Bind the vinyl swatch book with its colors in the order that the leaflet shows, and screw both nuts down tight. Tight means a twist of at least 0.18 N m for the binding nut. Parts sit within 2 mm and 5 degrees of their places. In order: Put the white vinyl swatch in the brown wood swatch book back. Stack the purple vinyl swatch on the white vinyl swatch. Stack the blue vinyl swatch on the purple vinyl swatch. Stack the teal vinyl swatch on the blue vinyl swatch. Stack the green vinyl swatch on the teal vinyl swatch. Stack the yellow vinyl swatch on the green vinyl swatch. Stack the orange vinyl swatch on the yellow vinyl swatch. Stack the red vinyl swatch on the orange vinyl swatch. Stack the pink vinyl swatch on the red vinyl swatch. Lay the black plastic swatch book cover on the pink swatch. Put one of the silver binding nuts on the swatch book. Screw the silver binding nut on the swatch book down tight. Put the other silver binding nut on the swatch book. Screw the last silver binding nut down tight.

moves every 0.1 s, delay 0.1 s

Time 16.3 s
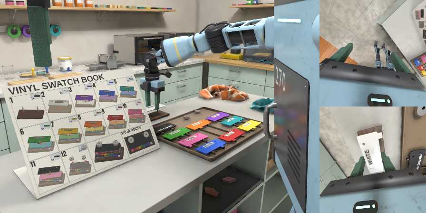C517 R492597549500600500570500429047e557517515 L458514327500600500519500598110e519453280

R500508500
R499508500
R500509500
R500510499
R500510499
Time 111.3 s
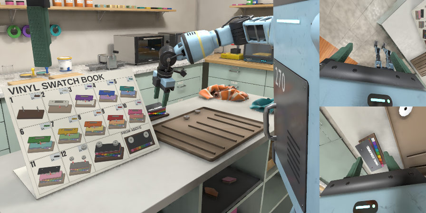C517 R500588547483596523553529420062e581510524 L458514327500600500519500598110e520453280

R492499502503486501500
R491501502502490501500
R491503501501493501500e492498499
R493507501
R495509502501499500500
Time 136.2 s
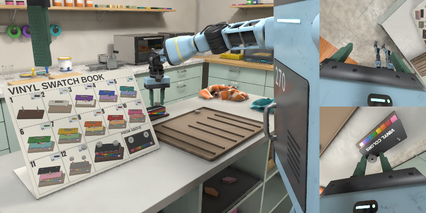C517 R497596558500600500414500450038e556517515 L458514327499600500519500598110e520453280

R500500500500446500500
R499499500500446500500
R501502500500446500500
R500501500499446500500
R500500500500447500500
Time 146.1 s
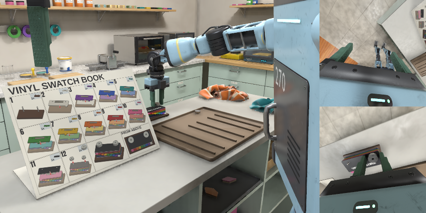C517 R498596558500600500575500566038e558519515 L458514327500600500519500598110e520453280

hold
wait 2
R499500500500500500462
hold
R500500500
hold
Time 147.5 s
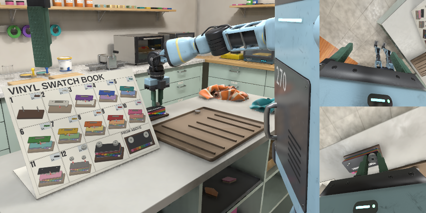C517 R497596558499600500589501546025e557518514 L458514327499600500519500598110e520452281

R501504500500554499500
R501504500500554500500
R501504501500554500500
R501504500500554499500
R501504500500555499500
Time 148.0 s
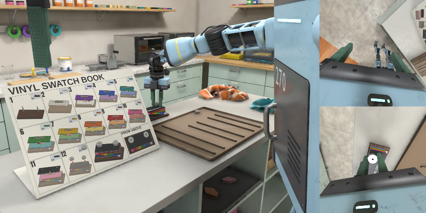C517 R497596558500600500586500449024e557518515 L458514327500600500519500598110e520453281

R501504500500555499500
R501504500500554499500
R501504500500554500500
R501503500500554500500
R501504500500555499500
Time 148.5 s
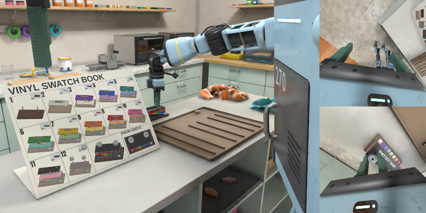C517 R497596559500600500500500400024e557518515 L458514327500600500519500598110e520453281

R501504500500555499500e496498498
R501504500500554500500
R501504500499554500500
R501504500499554500500
R501503500500554499500
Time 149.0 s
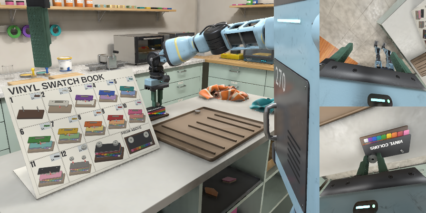C517 R497596559500600500415500448024e556517515 L458514327500600500519500598110e520453280

R500503500500555499500
R500503500500555500500
R500503500500554500500
R501503500500554500500
R501503500500555500500
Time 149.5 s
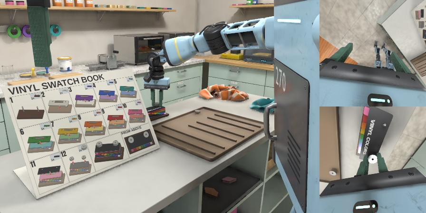C517 R498596559500600500411500546024e556517515 L458514327499600500519500598110e520453280

R501503500499555500500e497497499
R500503499500554500500
R500503499500554500500
R500503499500554500500
R500503499500555500500
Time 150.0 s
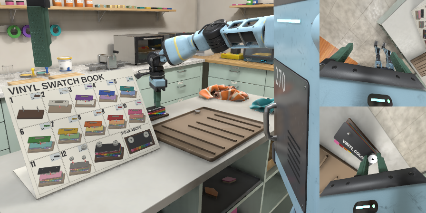C517 R498597558500600500494500600024e555515514 L458514327499600500519500598110e520453280

R500503499499543500500
R500503499499520500500
R500503499500505500500
hold
hold
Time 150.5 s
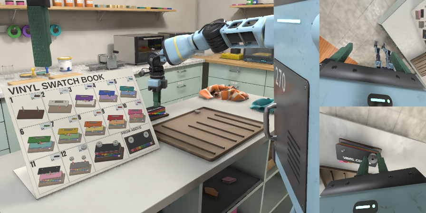C517 R498597558500600500532500595024e555515514 L458514327499600500519500598110e520453280

R500503499500500500514
hold
hold
hold
R500500501
R499497501
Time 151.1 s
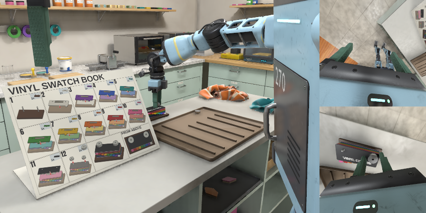C517 R498597558500600500532500595038e555515514 L458514327499600500519500598110e520453280

R499495501500488500500
R500497500500466500500
R501500500500451500500
R500501499500446500500
R500500500500446500500
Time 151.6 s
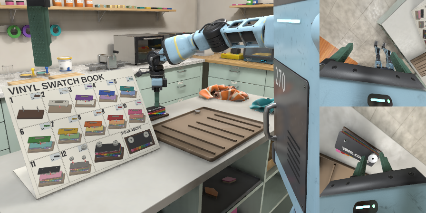C517 R497596558500600500478500598038e556515515 L458514327499600500519500598110e520453280

R500500500500446500500
R500500500500446500500
R500500500500447500500
R500501500500446500500
R500501500500446500500
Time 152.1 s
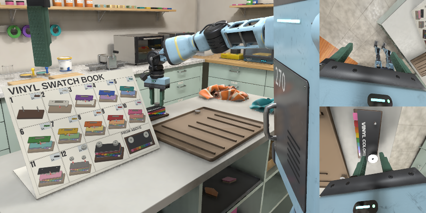C517 R497596558500600500405500532038e556516515 L458514327499600500519500598110e520453280

R500500500500446500500
R500500500500446500500e499498499
R500501500500446500500
R499500500500446500500
R500501500500446500500
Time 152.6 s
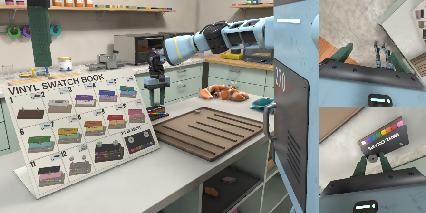C517 R497596558500600500424500435038e556517515 L458514327499600500519500598110e520453280

R500501500500447500500
R500500500500447500500
R500500500500446500500
R501500500500446500500
R501500499499446500500
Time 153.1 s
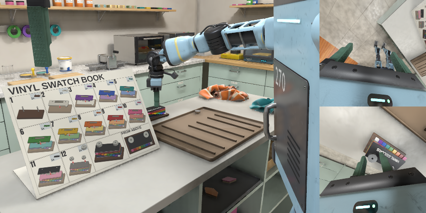C517 R497596558501600500516500401038e557517515 L458514327500600500519500598110e520453280

R500500500499446500500
R500501501500446500500
R500501500500446501500
R500500500500446500500
R500500500500446500500
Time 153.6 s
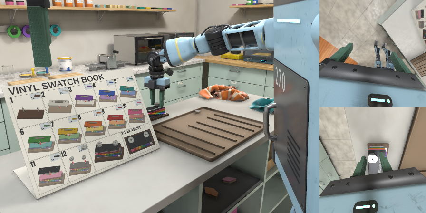C517 R497596558500600500593500463038e557518515 L458514327500600500519500598110e520453280

R500500499500447500500e499498500
R500500500500447500500
R499500500500446500500
R500501500500458500500
R500500500500480500500
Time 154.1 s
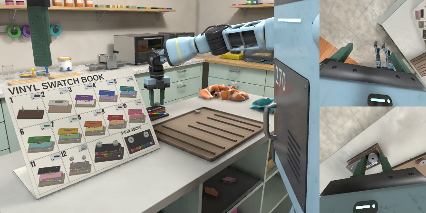C517 R497596558500600500581500558038e557518515 L458514327500600500519500598110e520453281

R500500500
hold
hold
hold
R500500500500500500462
hold
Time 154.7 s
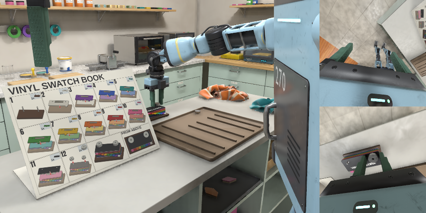C517 R497596558500600500575500566035e557519515 L458514327500600500519500598110e520453281

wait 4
R500501499
R500504499
R500505500500512500500
R500505500499534500500
R500505500499549499500
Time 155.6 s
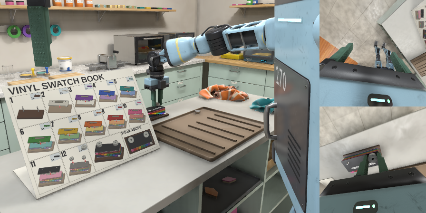C517 R497596558499600500584500554026e557519514 L459514327500600500519500598110e520453281

R500504500500554499500
R500503500500554500500
R500503501500554500500
R500503501500555500500
R500503501500555500500e498497500
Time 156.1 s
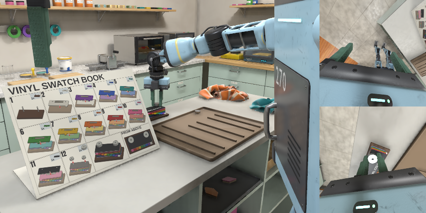C517 R497596558500600500591500458024e556519514 L458514327500600500519500598110e520453281

R500503500500554500500
R500503500500554499500
R501503500500555499500
R501503500500555500500
R501502500500554500500
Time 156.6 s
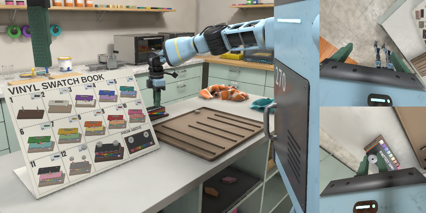C517 R497596558500600500510500401024e556518515 L458514327500600500519500598110e520453281

R501502500500554500500
R501502500500555500500
R501503500500555500500
R501503500500554500500
R501502499500554500500
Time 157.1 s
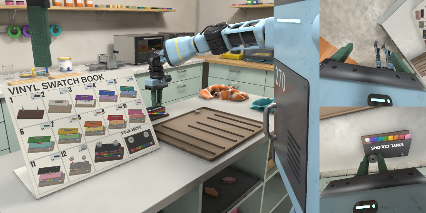C517 R497596558500600500420500440024e556517515 L458514327499600500519500598110e520453280

R500502499500555500500
R500502500499555500500e495498498
R500502500499554500500
R500502500500554500500
R500502500500555500500
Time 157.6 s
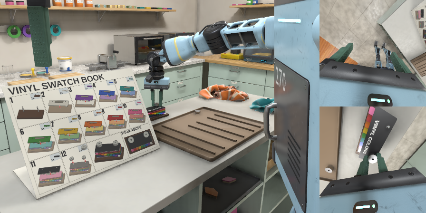C517 R497597558500600500407500537024e555516514 L458514327499600500519500598110e520453280

R499503499500555500500
R499503499500555500500
R499504499500554500500
R500504499500554500500
R500504500500555500500
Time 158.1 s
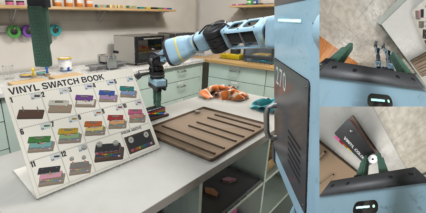C517 R497597558500600500484500599024e555516514 L458514327499600500519500598110e520453281

R500504500499542500500
R500504500500520500500
hold
hold
hold
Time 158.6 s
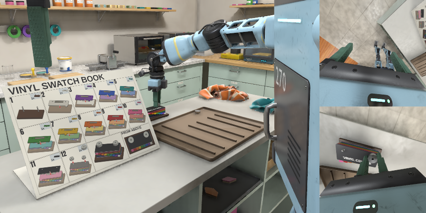C517 R497597558500600500532500595024e555515514 L458514327500600500519500598110e520453281

R500504500500500500514
hold
hold
hold
R500501500
R500498500
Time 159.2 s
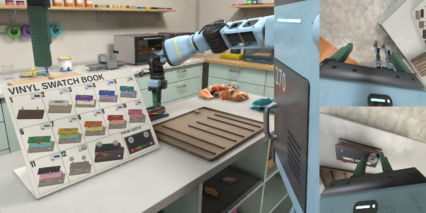C517 R497597558500600500532500595038e555515514 L458514327499600500519500598110e520453280

R500497500500488500500
R501497500500466500500
R501499500500451500500
R500500500500447500500
R500501500500446500500e497500499
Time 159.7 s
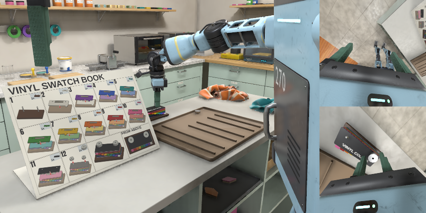C517 R498596558500600500468500595038e556515515 L458514327499600500519500598110e520453280

R500501500500446500500
R499499500500446500500
R500500501500447500500
R500500500500446500500
R501501500500446500500
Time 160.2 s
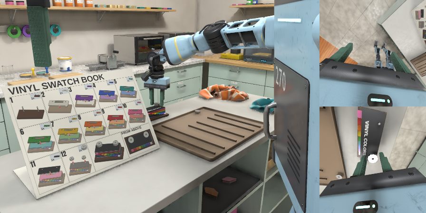C517 R497596558500600499402500522038e556516514 L458514327500600500519500598110e520453281

R501500500500446500500
R501500501500446500500
R500500500500446500500
R499501499500446500500
R499501500500447500500
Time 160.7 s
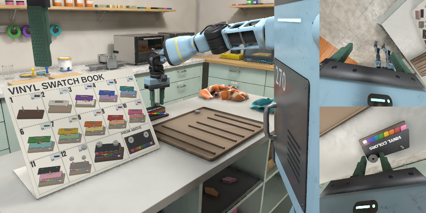C517 R498596558501600500431500428038e556517515 L458514327499600500519500598110e520453281

R499500500500447501500
R500500500500446501500
R501500500500446500500
R500501500500446500500e499498500
R499500500500446500500
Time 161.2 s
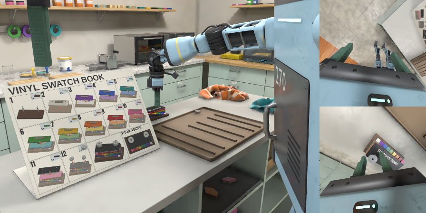C517 R498596558500600500526500403038e557517515 L458514327499600500519500598110e520453281

R499500500500446500500
R500499500500446500500
R501500500500446500500
R501501500500446500500
R500501500500447500500
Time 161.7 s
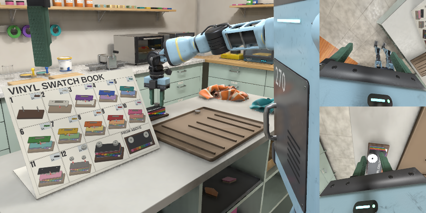C517 R497596558500600500596500473038e557518515 L458514327499600500519500598110e520453280

R500500500500447500500
R500499501500446500500
R500500501500446500500
R500500500500458500500
R500500500500480499500
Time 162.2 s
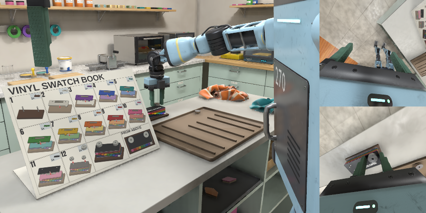C517 R497596558499600500578500563038e557519515 L458514327500600500519500598110e520453280

hold
R500500500500500500500
hold
R500500500
hold
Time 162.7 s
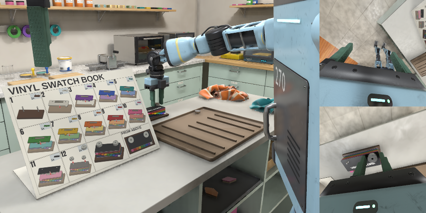C517 R497596558500600500575500566038e557519515 L458514327499600500519500598110e520453280

hold
R500500500500500500462
hold
R500500500
hold
hold
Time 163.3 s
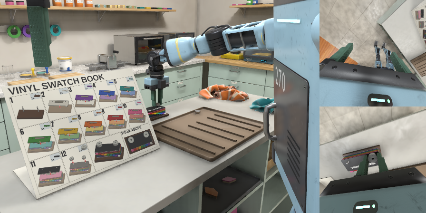C517 R497596558500600500575500566026e557519515 L458514327500600500519500598110e520453280

hold
R500503500
R500507499
R500510499500511500500
R500510499500531500500
R499508499499544500500
R500507500499548500500e495500498
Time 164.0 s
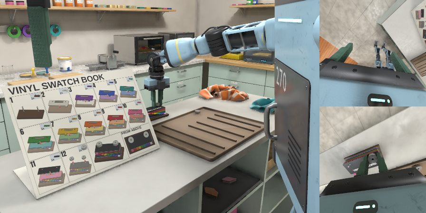C517 R497597558500600501592500540024e557520515 L458514327500600500519500598110e520453281

R500507500500550500500e496499499
R500507500500550499500e498501499
R500507499500549500500e499502501
R500507499500549500500e499502500
R500507499499550500500e498502499
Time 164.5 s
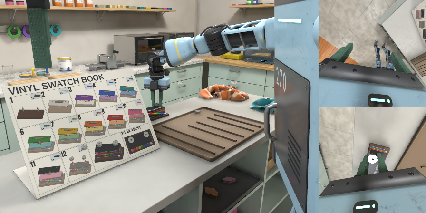C517 R497597558500600501587501450024e556518514 L458514327500600500519500598110e520453281

R500507499499550500500
R500507499500539500500
R500507499500518500500
hold
R500507499499501499500
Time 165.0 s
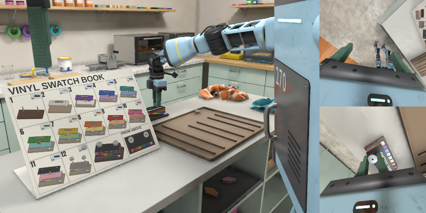C517 R497597558500600501541501409024e556518514 L458514327500600500519500598110e520453281

hold
hold
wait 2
R500508499
R500509499500503500500
R500509499500519500500
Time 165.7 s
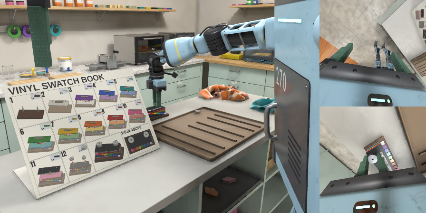C517 R497597558500600500540500408024e556518514 L459514327499600500519500598110e520453281

R501509499499536500500
R501509499499544500500
R501509499500546499500
R501509499500546499500
R501509499499543499500
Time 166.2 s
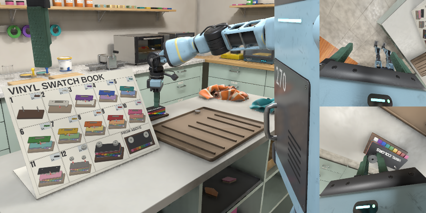C517 R497597558500600501470501405024e556518514 L459514327500600500519500598110e520453281

R501509499499527499500
hold
hold
hold
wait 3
R501509499500520500500
